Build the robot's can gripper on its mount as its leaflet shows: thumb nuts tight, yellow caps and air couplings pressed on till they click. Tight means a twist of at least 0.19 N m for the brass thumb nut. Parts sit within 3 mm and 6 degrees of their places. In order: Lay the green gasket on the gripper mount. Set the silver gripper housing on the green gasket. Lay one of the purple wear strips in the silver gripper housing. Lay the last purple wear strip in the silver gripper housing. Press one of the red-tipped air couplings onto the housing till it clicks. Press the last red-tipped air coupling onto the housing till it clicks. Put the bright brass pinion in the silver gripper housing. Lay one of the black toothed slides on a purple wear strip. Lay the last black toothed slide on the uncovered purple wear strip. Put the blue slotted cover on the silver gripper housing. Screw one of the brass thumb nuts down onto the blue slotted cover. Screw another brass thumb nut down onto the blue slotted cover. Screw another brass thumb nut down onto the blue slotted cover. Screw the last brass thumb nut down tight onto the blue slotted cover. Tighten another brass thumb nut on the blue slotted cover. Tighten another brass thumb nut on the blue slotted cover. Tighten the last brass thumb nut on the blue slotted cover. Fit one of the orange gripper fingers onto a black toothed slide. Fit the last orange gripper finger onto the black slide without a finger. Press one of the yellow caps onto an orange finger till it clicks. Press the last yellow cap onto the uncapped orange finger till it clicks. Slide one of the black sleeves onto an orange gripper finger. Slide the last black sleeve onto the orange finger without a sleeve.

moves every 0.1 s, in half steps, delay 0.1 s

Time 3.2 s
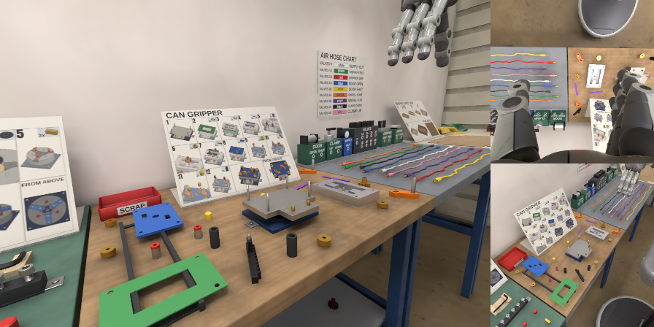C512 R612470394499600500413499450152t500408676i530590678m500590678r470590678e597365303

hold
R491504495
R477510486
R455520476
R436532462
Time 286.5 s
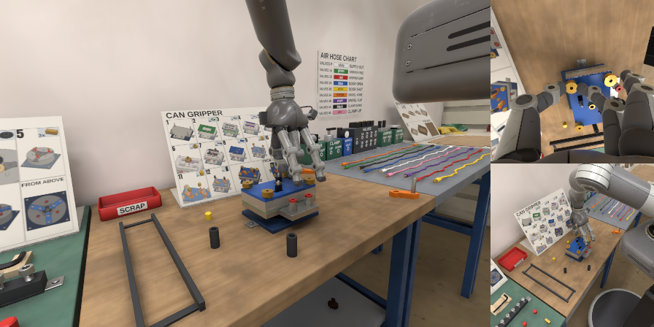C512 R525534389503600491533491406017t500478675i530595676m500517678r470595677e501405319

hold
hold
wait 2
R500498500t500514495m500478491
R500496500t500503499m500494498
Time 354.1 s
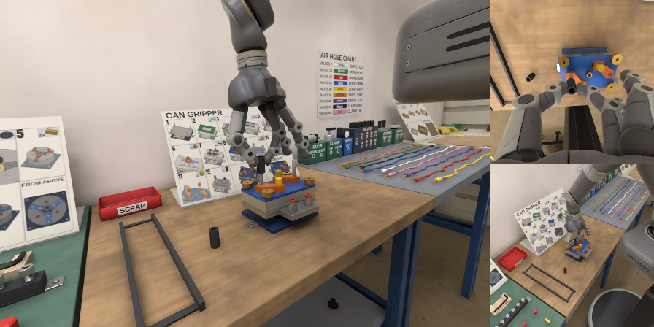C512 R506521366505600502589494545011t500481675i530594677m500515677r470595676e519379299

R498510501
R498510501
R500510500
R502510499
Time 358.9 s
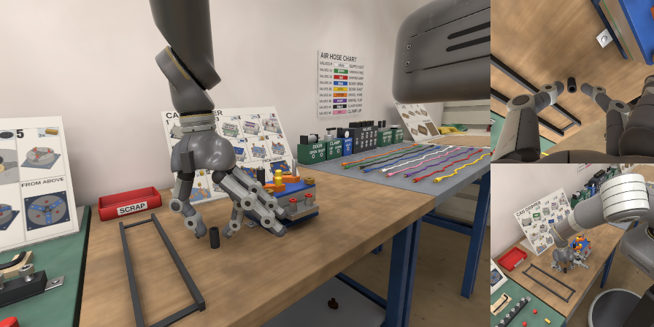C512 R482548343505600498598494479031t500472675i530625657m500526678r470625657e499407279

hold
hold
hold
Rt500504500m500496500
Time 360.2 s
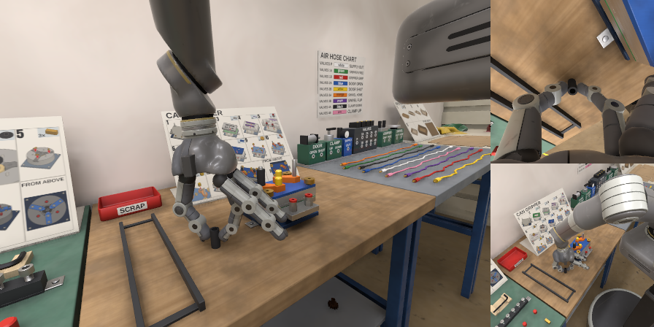C512 R482549343505600498598494479014t500480676i530625657m500518678r470625657e498407280

Rt500506497i500493506m500489495r500493506
R500500500t500510496m500483493
Ri500492506r500492506
Rt500510496i500492506r500492506
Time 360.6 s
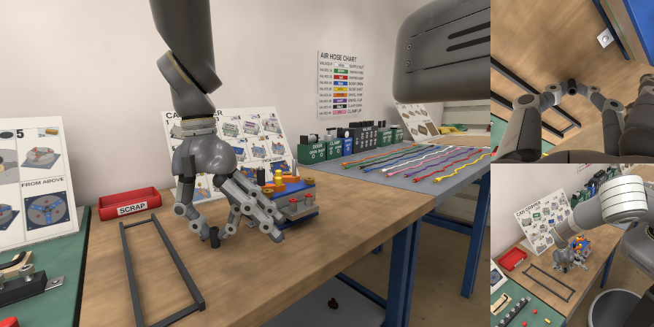C512 R482549343505600498598494479011t500481675i530619662m500516677r470619662e498408280

Ri500492506r500492506
Ri500492505r500492505
R500498500i500492505r500492505
Ri500492505r500492505
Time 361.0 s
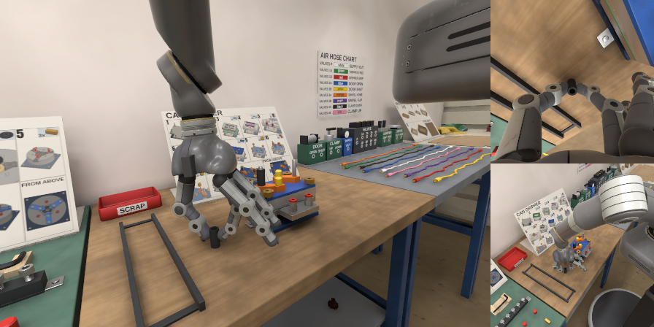C512 R482549343505600498598494479011t500481675i530609669m500516677r470609669e498408280

Ri500492505r500492505
R501500502i500492505r500492504
hold
Rr500496502
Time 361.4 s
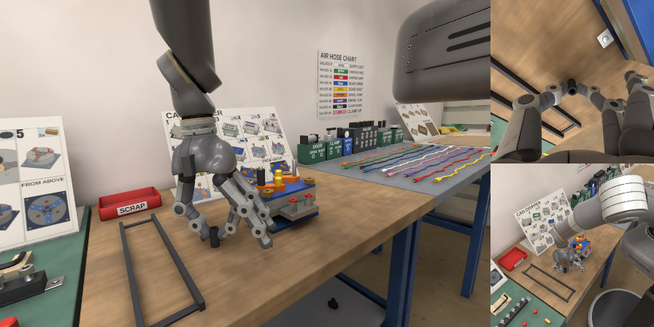C512 R482549343505600498598494479011t500481675i530600674m500516677r470599674e498407280

Ri500499500r500496502
R500486500
R500470500
R512454503500502500500i500498501r500499500
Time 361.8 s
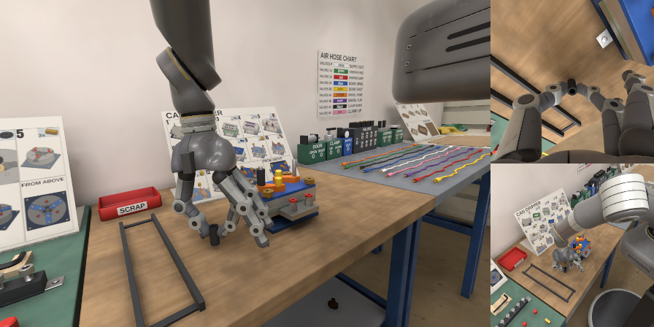C512 R481547343505600498598495479011t500481675i530598675m500516677r470595676e499407280

R528442510500506500500
R550432524500510500500
R573428538499512498500e536446513
R588428547499512498500e538446523
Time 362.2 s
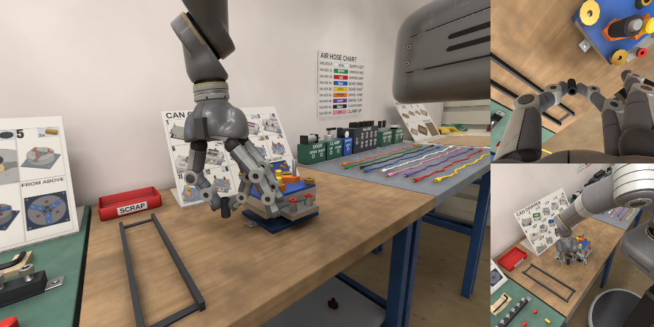C512 R490534347505600498596495473011t500481675i530596676m500516677r470594676e505397279

R595428553499514498500e539444531
R592436561499514498500e533454540
R586448568499512498500e523468549
R580462579499512498500e511484561
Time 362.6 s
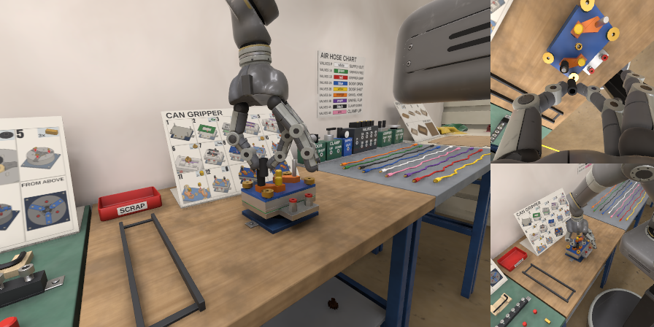C512 R510519359504600497593495464011t500481675i530596676m500516677r470594676e514385286

R577474587499514498500
R567484580499512498500
R554494564499508498500
R532504539501506497500
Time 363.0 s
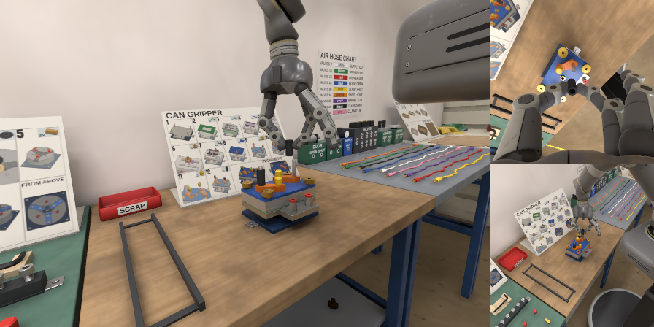C512 R525514377504600496589494456011t500481675i530596676m500516677r470594676e515382301

R513512516
R502510504
hold
hold
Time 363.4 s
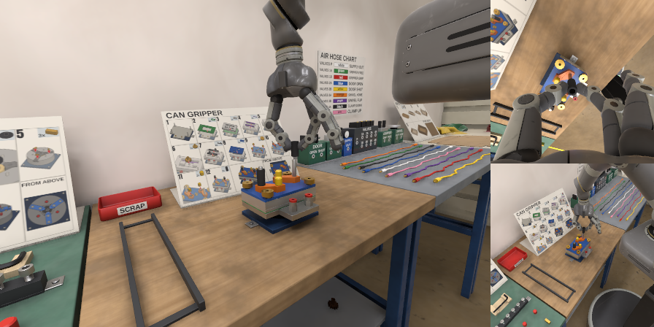C512 R528515380505600496588493454011t500481675i530596676m500516677r470594676e514384307

hold
R500504500
R500508500
R500508500
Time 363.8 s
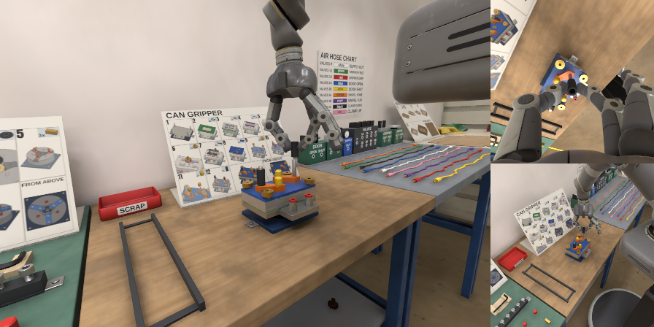C512 R528516380505600496588493454011t500481675i530596676m500516677r470594676e514384307

R500508500
R500510500
R500512500498500501500
R500500500500500500500
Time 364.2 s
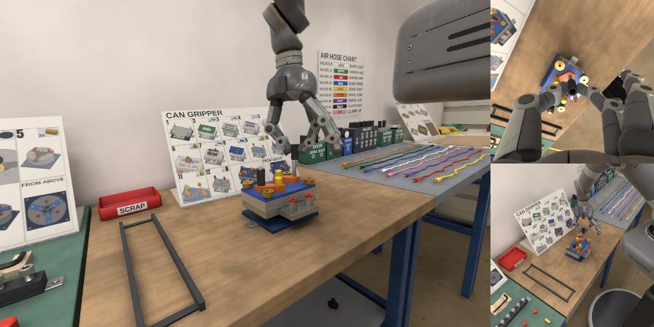C512 R528518381505600496589493454011t500482675i530596676m500516677r470594676e513385307

R499498498
R499500498
hold
hold
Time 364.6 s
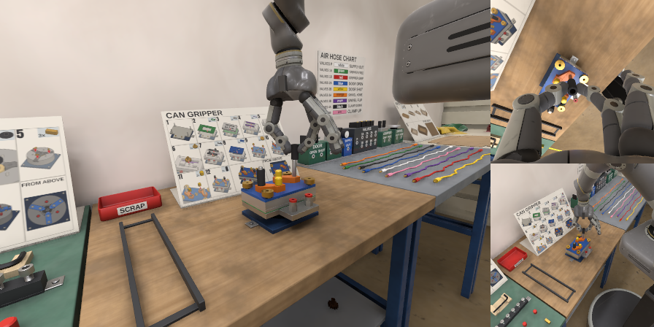C512 R528517380506600496588493454011t500482675i530596676m500516677r470594676e513385307

hold
R499498498498500501500
R499494498
hold
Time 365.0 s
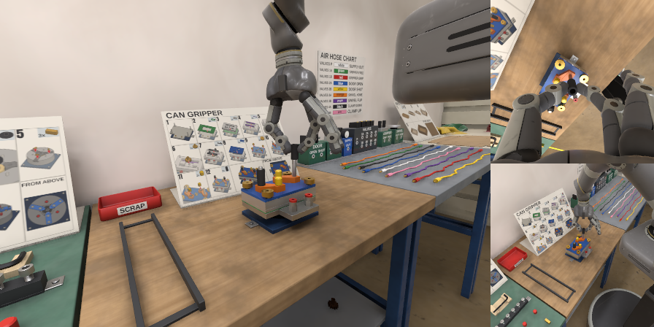C512 R528517380505600496589493454011t500482675i530596676m500516677r470594676e513385307

R500498500
hold
hold
hold
R499504498499500498500
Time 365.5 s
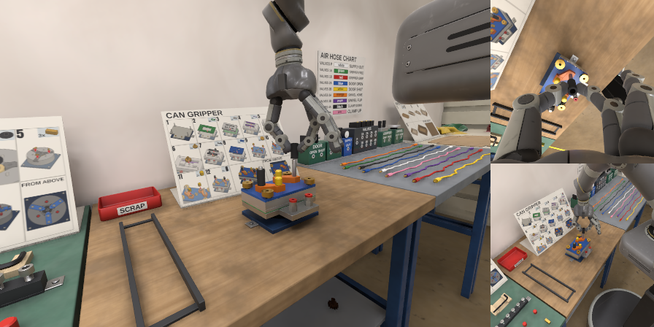C512 R528517380505600496589493454011t500482675i530596676m500516677r470594676e513385307

R497508497498500496500
R497510499
R500508500
R502508499
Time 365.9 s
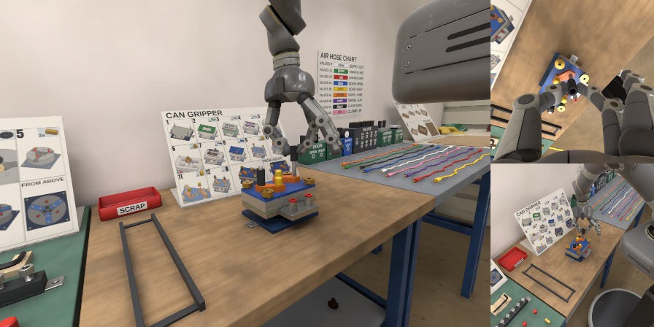C512 R527518380507600495588491454011t500482675i530596676m500516677r470594676e512386307

R502510499
R500512500
R500510500
R500510500
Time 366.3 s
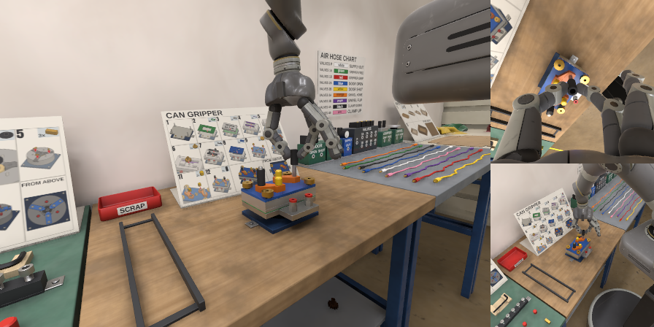C512 R527521380507600495588491454011t500482675i530596676m500516677r470594676e511388308

R499510498
R497510499
R500510500
R500510500
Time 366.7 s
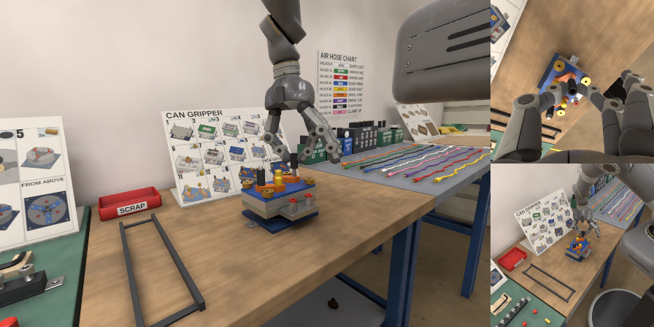C512 R527523380507600495588491454011t500482675i530596676m500516677r470594676e510389309

R499510498
R499510498
R500510500
R501510502
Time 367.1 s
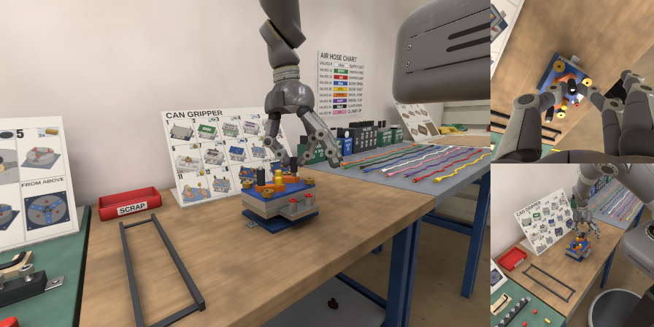C512 R527525379507600495588491454011t500482675i530596676m500516677r470594676e509390310

R500510500
R500510500
R499508498
R500504500
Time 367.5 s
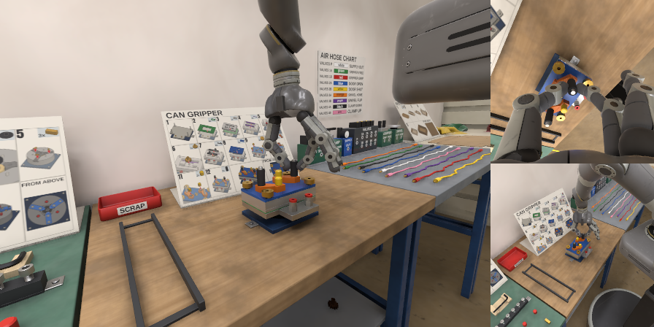C512 R527528380507600495588491454011t500482675i530596676m500516677r470594676e508391311

R500502500
hold
hold
R500498500t500507498m500487495
Rt500502499m500496498
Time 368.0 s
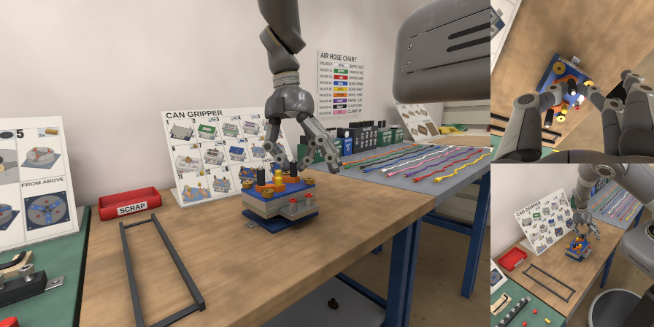C512 R527528379507600495588492454011t500482675i530596676m500516677r470594676e508392311

Rt500499500m500501500
Rt500498500m500502500
Rt500497500m500503500
Rt500496500m500504500
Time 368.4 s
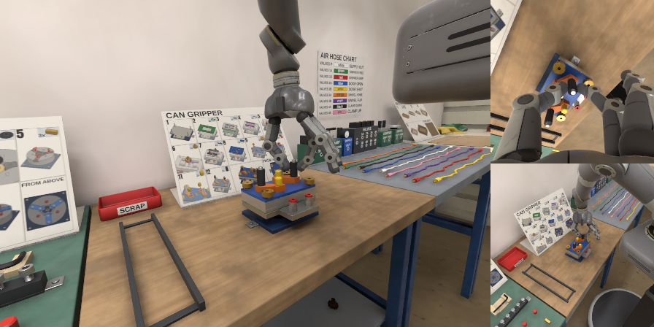C512 R527528379507600495588492454015t500480675i530596676m500518678r470594676e508392311

R500498500t500497500i500511494m500503500r500511494
R500484500t500489500i500517490m500510500r500519489
R501466497503500501500t500481500i500517490m500518500r500520488
R504450494504500505500i500516489m500517500r500517489
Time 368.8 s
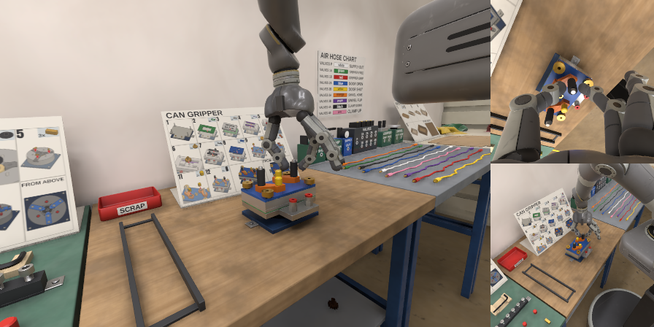C512 R527526380507600495588492454024t500475675i530604672m500523678r470603672e509391311

R509440490503500507500t500488500i500513490r500513491
R511440484502500506500i500509492m500505500
R511444484504500505500i500506495r500504496
R509454485
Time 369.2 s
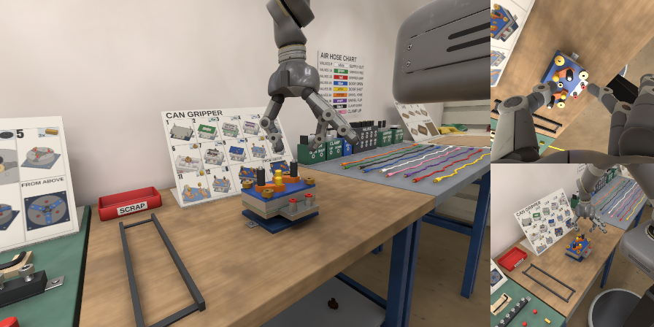C512 R528514377502600498589497454057t500459675i530621660m500539678r470623659e517381304

R509466490501500502500r500502498
R505482496r500503497
R502494499r500503497
Rr500505496
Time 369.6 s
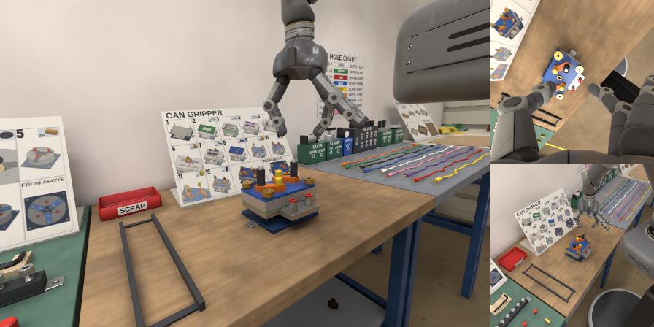C512 R530506375500600500589500454059t500458675i530625657m500540678r470621660e524375298

Rr500505496
hold
hold
hold
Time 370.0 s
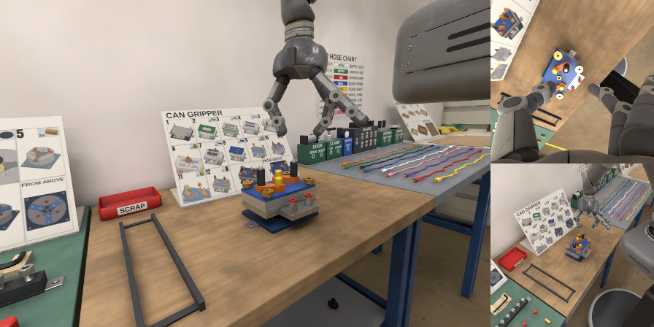C512 R530506375501600499589499454059t500458675i530625657m500540678r470624658e523375298

hold
hold
hold
hold
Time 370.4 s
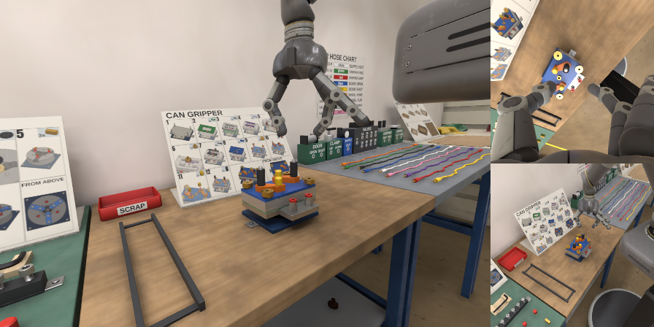C512 R530506375501600499589499454059t500458675i530625657m500540678r470625657e523375298

hold
hold
hold
hold
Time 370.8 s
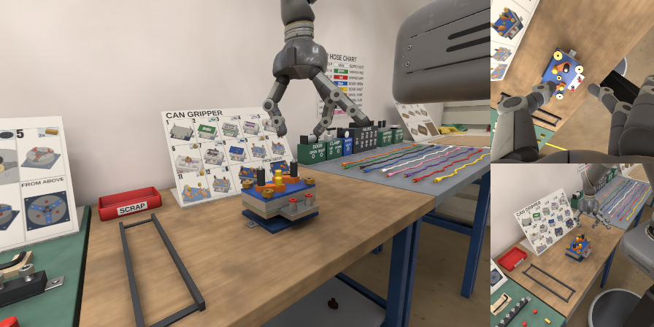C512 R530506375501600499589499454059t500458675i530625657m500540678r470625657e523375298

done
